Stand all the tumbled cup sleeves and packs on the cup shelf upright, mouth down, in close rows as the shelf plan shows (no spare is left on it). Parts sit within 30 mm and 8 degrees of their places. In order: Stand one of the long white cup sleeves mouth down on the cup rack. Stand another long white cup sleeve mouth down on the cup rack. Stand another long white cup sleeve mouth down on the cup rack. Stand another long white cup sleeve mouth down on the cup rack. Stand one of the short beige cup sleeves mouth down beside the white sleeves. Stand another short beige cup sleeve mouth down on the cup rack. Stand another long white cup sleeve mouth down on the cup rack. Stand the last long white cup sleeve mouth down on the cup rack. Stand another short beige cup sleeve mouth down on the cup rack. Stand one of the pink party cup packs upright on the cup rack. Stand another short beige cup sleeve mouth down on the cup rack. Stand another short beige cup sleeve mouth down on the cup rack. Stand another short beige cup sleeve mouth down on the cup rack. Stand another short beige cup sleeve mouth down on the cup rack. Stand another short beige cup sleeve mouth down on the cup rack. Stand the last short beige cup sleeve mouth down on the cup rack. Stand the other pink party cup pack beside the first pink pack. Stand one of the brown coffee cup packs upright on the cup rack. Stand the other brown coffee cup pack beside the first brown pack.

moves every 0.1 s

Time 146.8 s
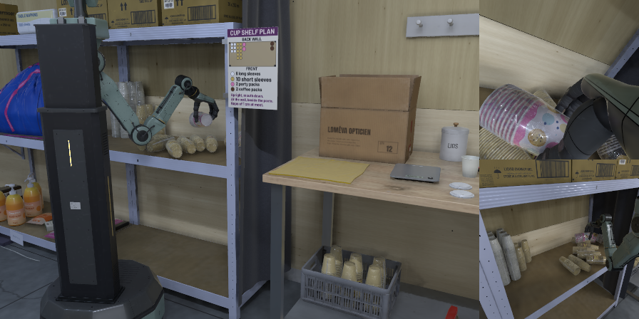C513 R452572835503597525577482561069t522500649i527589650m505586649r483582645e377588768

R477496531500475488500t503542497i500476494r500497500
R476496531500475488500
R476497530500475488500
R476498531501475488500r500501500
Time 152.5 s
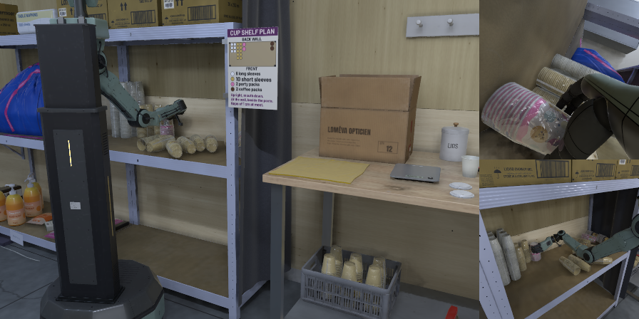C513 R378593927499530595401513494092t516488647i527600649m505597650r483592645e368573806

Ri500497500
hold
Rt500502501
hold
R500499498
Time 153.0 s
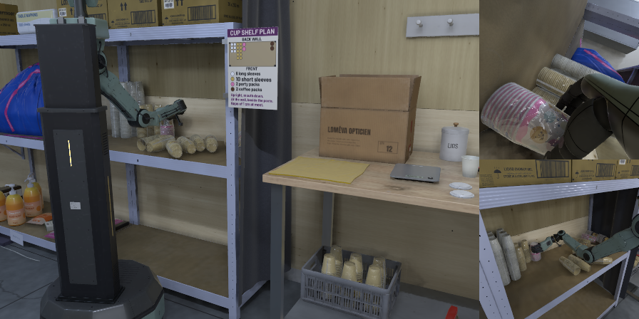C513 R378593927499530595401513494088t516491648i527599650m505596650r484592645e368573806

R501498488
R502496475500500501500
R503493462499501502500
R504491453498502504500t499501500
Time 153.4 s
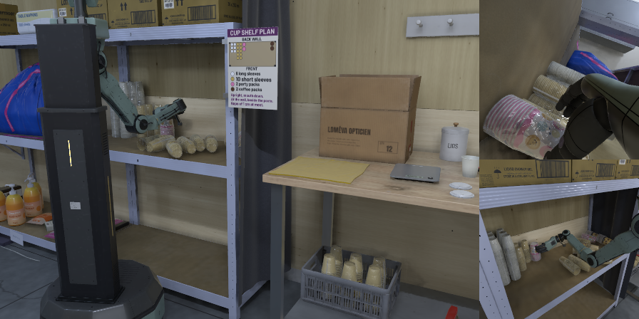C513 R380590914499531595401511496087t516491648i527598650m505596650r484592645e366579798

R508490446494506510500
R512489443490511517500
R514489445489513521500
R515491448490515522500
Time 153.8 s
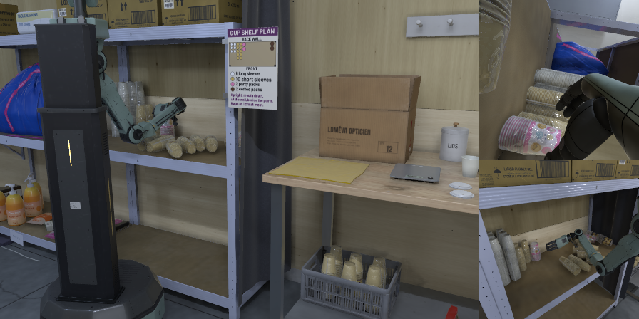C513 R385586889506545589402486513086t515492648i527598650m505596650r484592645e363589782

R515493451491516523500
R515494452491516523500
R515494452492516523500
R515494453493516523500
